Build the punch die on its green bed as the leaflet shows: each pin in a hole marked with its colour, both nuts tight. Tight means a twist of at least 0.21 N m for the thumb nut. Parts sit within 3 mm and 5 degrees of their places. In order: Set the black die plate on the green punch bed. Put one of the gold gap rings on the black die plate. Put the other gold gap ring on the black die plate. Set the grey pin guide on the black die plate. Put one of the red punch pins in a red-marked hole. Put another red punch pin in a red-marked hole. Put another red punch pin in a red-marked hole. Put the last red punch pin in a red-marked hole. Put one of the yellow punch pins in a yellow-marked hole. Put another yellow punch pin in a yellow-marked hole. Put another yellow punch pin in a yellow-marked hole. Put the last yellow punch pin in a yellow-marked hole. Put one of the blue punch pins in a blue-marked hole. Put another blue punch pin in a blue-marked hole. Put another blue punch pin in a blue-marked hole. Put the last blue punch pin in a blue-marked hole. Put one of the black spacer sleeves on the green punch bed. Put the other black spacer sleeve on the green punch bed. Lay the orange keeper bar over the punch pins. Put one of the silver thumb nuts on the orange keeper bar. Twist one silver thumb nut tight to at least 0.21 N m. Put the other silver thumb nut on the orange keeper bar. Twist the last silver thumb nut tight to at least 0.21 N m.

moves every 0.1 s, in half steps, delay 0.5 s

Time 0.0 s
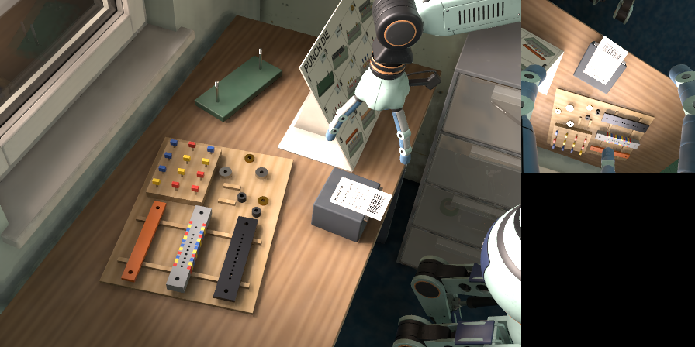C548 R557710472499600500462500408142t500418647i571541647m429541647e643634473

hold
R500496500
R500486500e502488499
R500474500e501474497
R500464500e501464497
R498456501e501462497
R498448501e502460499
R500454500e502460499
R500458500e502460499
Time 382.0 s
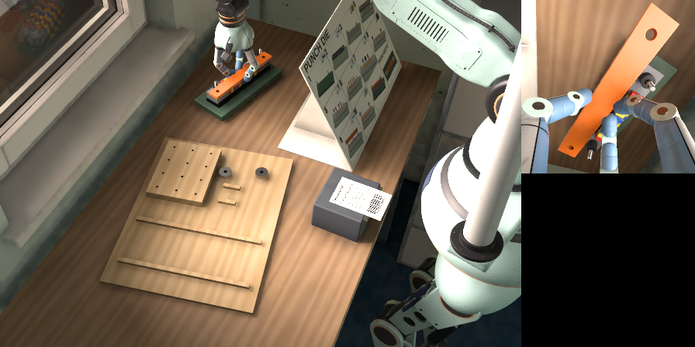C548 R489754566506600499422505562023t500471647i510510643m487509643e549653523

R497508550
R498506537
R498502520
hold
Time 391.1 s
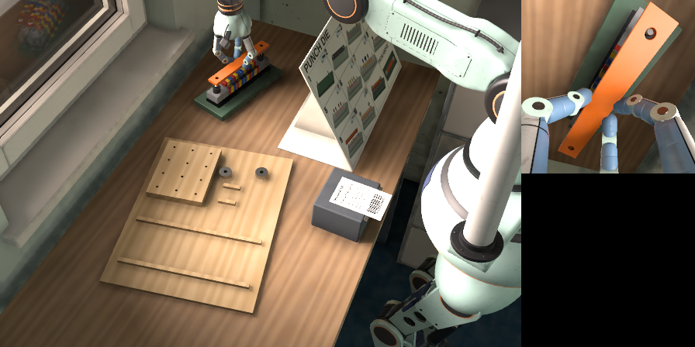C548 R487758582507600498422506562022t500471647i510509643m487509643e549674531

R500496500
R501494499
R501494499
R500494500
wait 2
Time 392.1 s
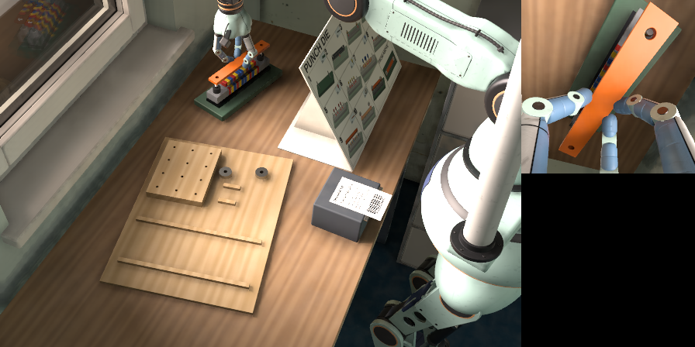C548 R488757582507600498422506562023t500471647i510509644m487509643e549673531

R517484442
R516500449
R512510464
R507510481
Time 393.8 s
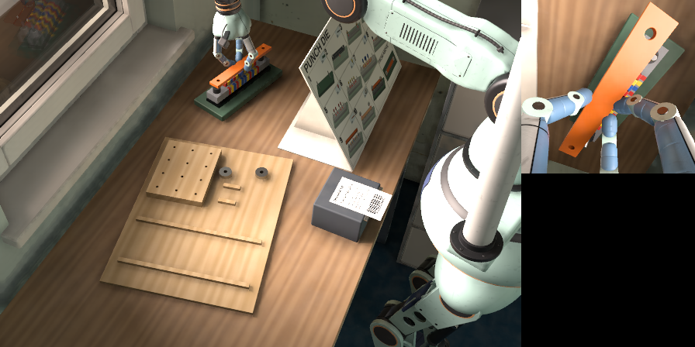C548 R488755576514599492423516562023t500471647i510510644m487509643e547677530

R495496514509500505500
R497496514509500505500
R496498513507500507500
R496496513507500507500
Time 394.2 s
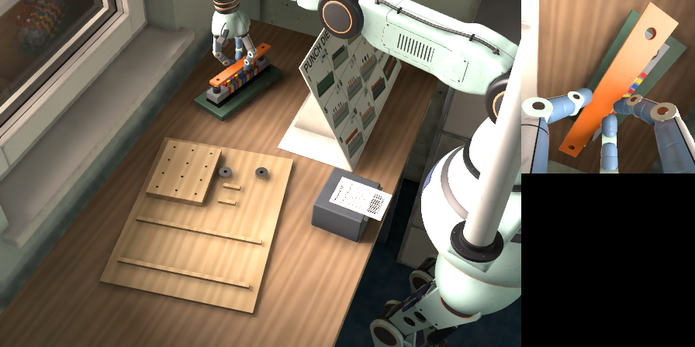C548 R489755577515599491423517561023t500471647i510509644m487509643e548682530

R499496507504500504500
hold
hold
hold
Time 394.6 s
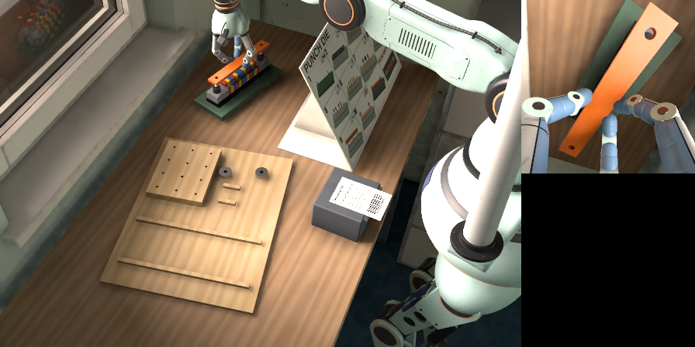C548 R487756580511599496422511562023t500471647i510509644m487509643e548676530

R500500500
R500506500
R500510500
R500510500
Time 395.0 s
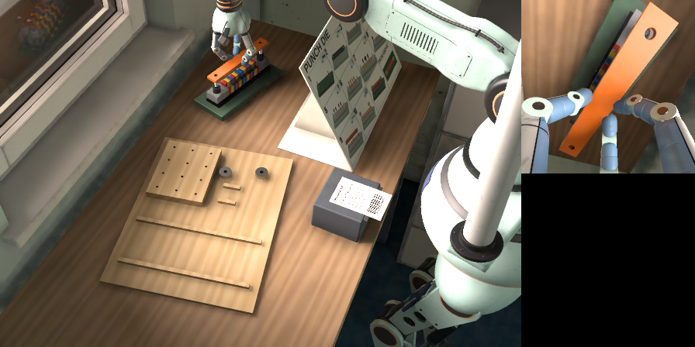C548 R487755582507600499422506562023t500471647i510509644m487509643e549672530

R500508500
R500508500
R500498500
R500496500
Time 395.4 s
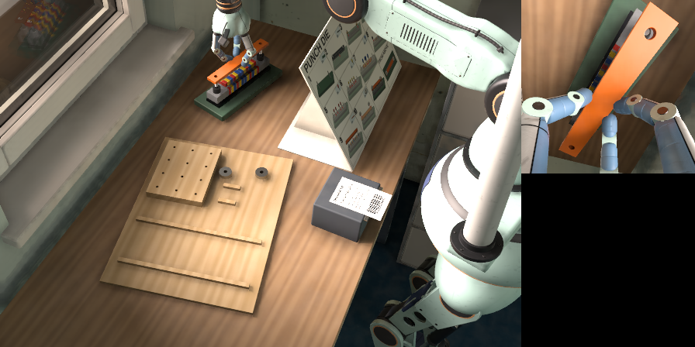C548 R487756582507600499422506562023t500471647i510509644m487509643e549673530

hold
hold
hold
hold
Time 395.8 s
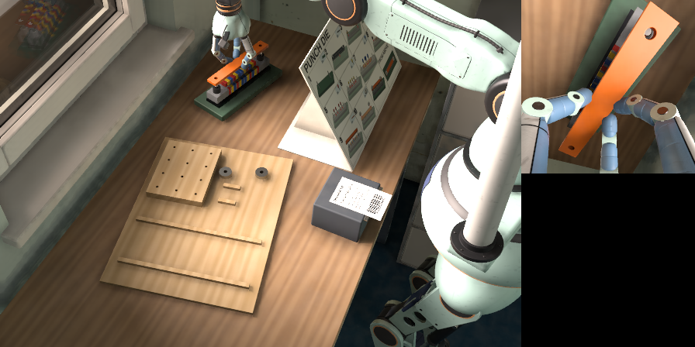C548 R487758582507600499422506562023t500471647i510509643m487509643e548675530

R500498497
R500500494
R503500494
R504500498
R506498503
R506498506
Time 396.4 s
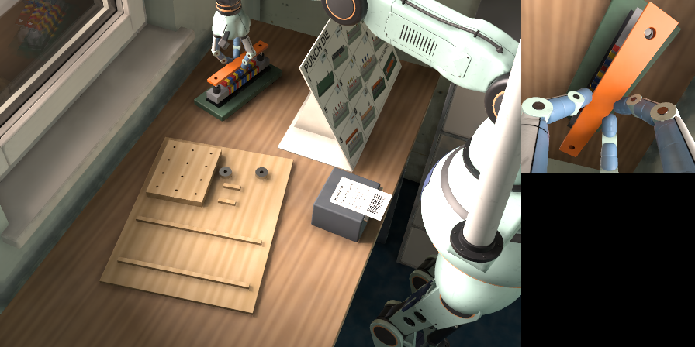C548 R487758582507600499422506562023t500471647i510509644m487509643e548674530

R502498507
R500498508
R496498507
R496496504
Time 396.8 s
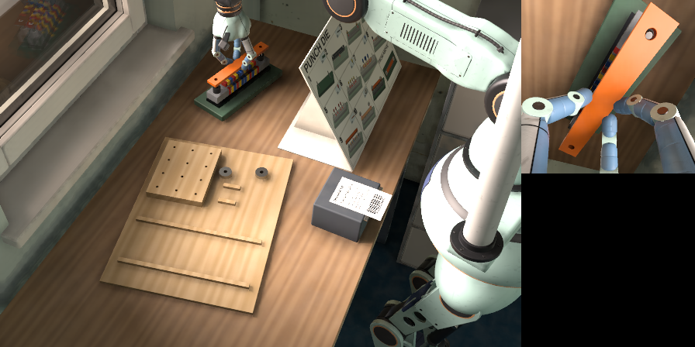C548 R487758581507600499422506562023t500472647i510510644m487509643e548672530

R494496500
R494496497
R498496496
R501496496
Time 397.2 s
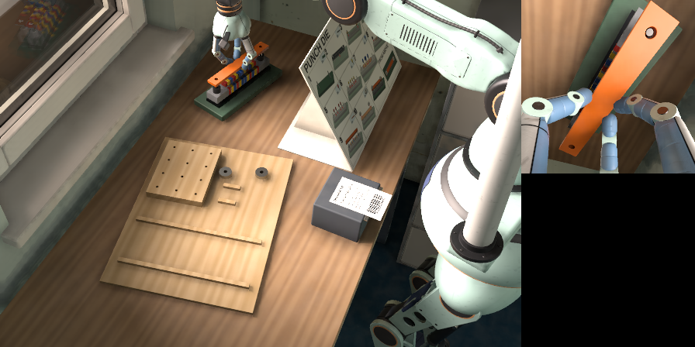C548 R487758582507600499422506563023t500471647i510509644m487509643e549674530

R503498500
R502498504
hold
hold
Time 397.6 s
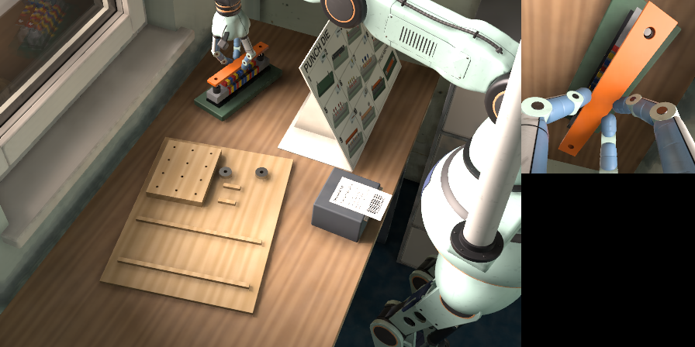C548 R487758582508600499422507563023t500470647i510509644m487508643e548676530

hold
R500496500
R500494500
hold
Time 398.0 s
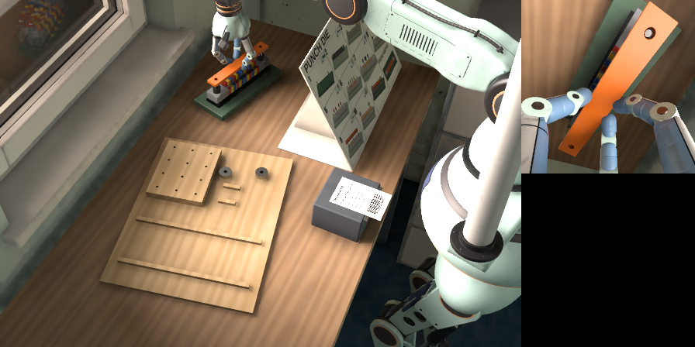C548 R487758582507600499422506562023t500471647i510509644m487509643e548674530

R501494501
hold
R501496499
hold
hold
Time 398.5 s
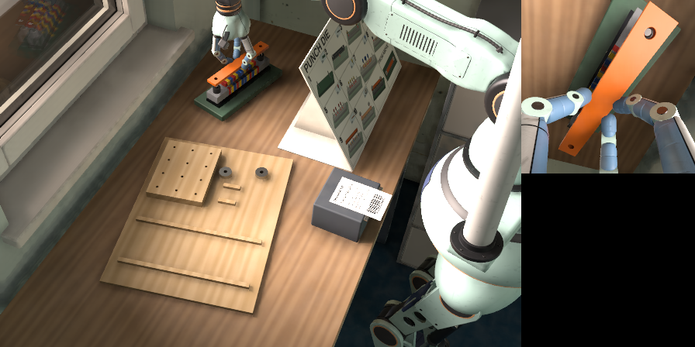C548 R487758582507600499422506563023t500471647i510509644m487509643e548674530

R503484491
R508470480
R513468460
R519480443
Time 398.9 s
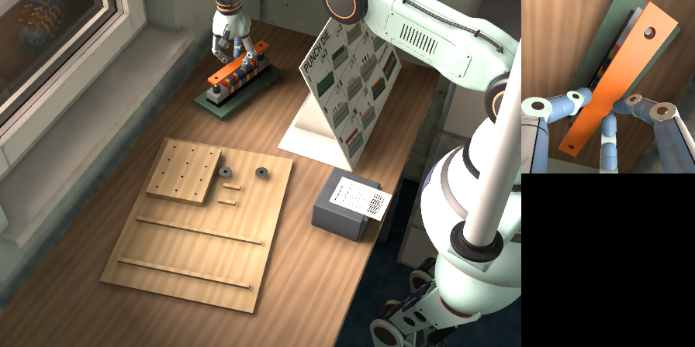C548 R487757582507600499422506562023t500471647i510509644m487509643e549674530

R517496447
R512510464
R507510484
hold
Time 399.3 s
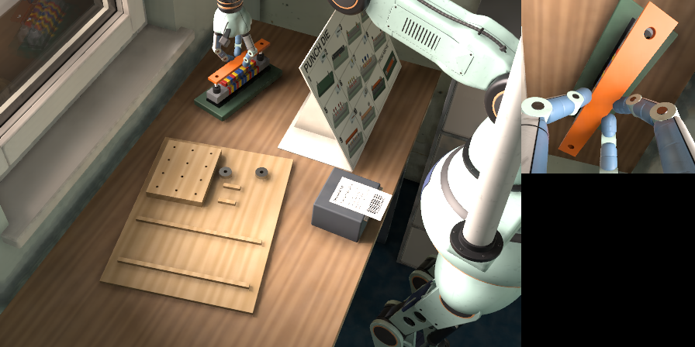C548 R488754579507600500422506563023t500471647i510509644m487509643e549667529

hold
hold
R495500517
R489504534
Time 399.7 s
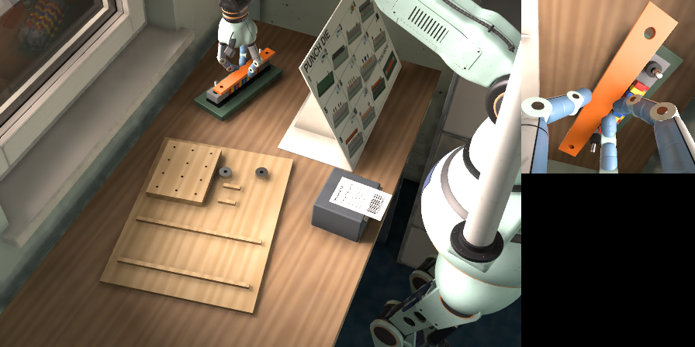C548 R491754569507600500422506562023t500471647i510509644m487509643e550654524

R485506547497500500500
R484508548
R487508543499500499500
R491506530
R496502516
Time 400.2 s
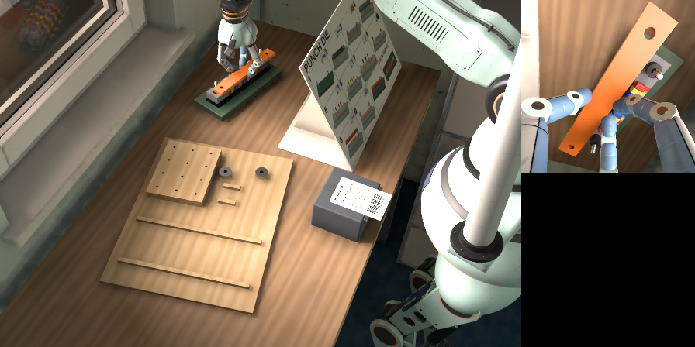C548 R491754570507600499422506562023t500471647i510509644m487509643e550655525

hold
hold
hold
hold
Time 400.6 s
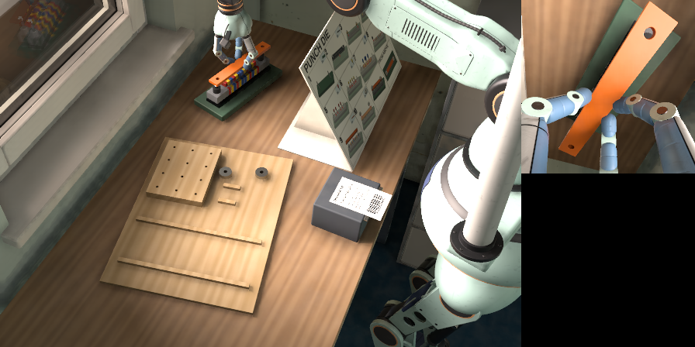C548 R488756580508600498422508562023t500471647i510509644m487509643e549671530

R499502499
R499508499
R500510500
R500498500
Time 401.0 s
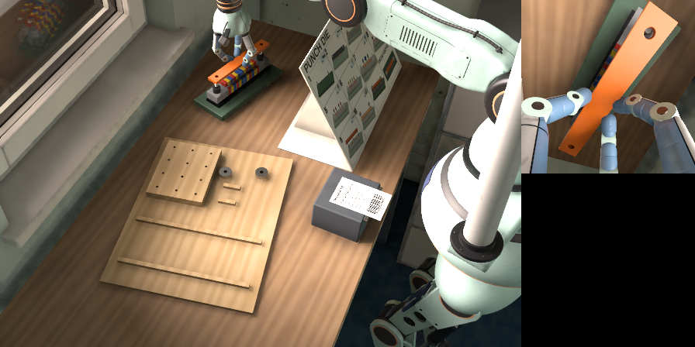C548 R487757582508600498422508562023t500471647i510509644m487509643e549676531

R500496500
hold
hold
hold
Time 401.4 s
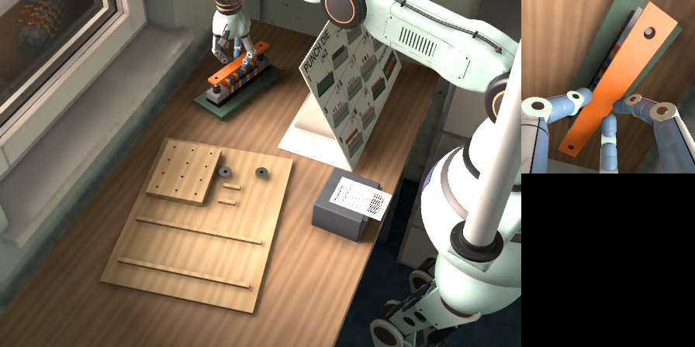C548 R487758582508600498422508562023t500471647i510509644m487509643e548677531

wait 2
R501496499501500501500
R500494497
R500498497
R500502500
R500506500
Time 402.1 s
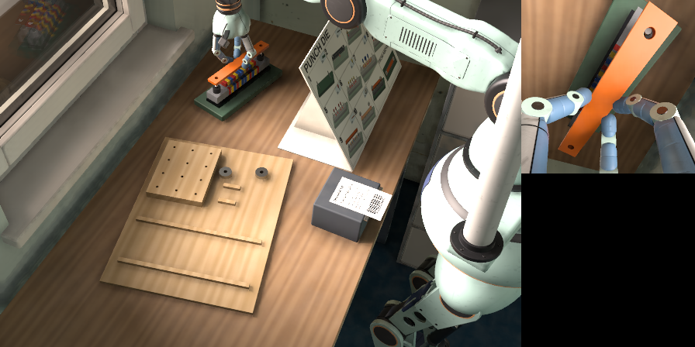C548 R487758582508600498422508562023t500471647i510509644m487509643e548677531

R500508500
R500508500
hold
hold
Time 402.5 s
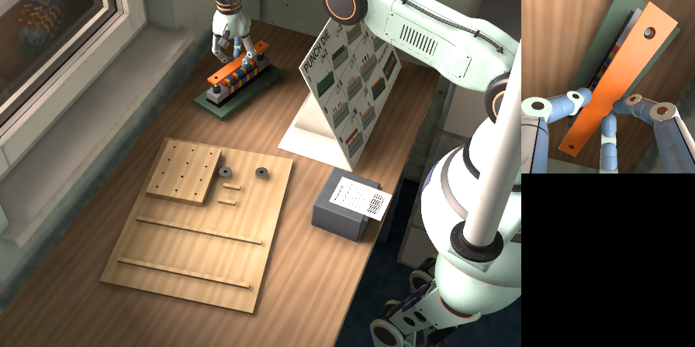C548 R487757582507600499422507562023t500471647i510509644m487509643e549674530

R501500499
R501502499
R501506499
R500508500
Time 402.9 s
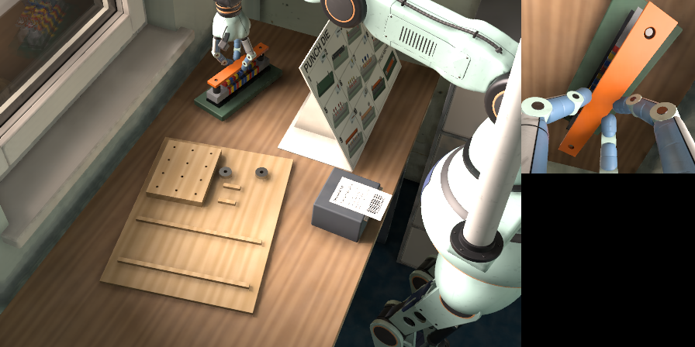C548 R487759582507600499422507562023t500471647i510509644m487509643e548676530

R500510500
R500510500
R500508500
R500496500
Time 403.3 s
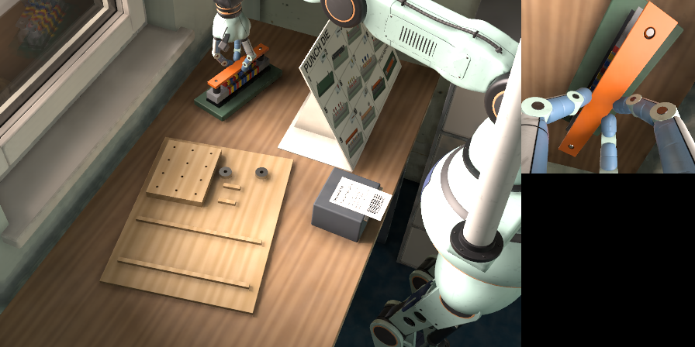C548 R487760582507600499422507563023t500471647i510509644m487509643e548676530

hold
hold
hold
hold
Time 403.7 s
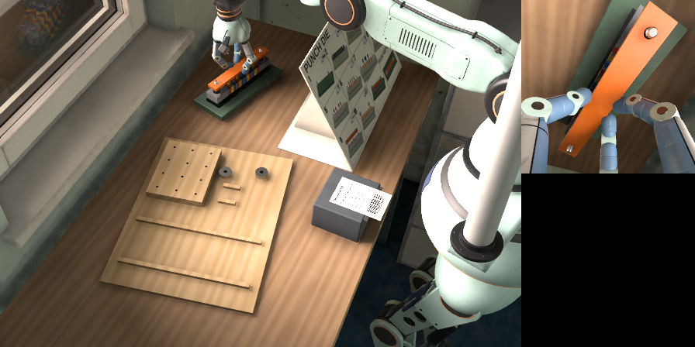C548 R487762582507600499422507562023t500471647i510509643m487509643e548678530

hold
hold
hold
R499498499
hold
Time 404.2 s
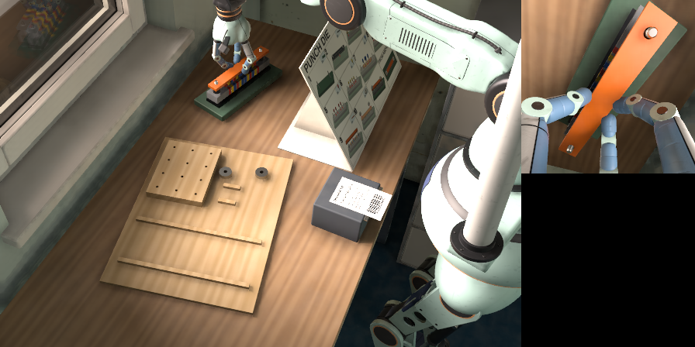C548 R487761582507600499422507562023t500471647i510509644m487509643e548677530

R501502499
R501502499
R500502500
R500502500
R500502500
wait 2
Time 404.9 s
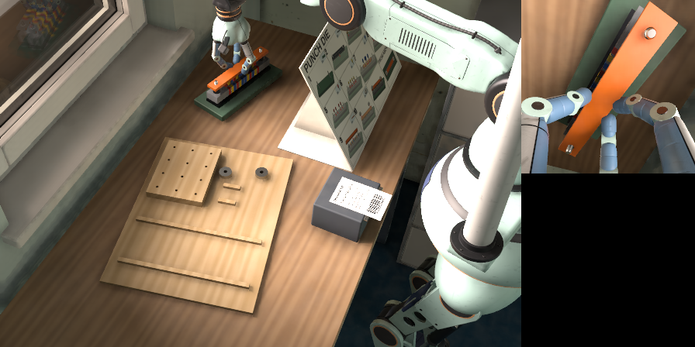C548 R487762582507600499422507562023t500471647i510509644m487509643e548677530

R500502500t500514495i499493498m501495498
Rt500502500i500499500m500499500
Rt500498500i502501500m498501500
R500500500t500496500i504501500m496501500
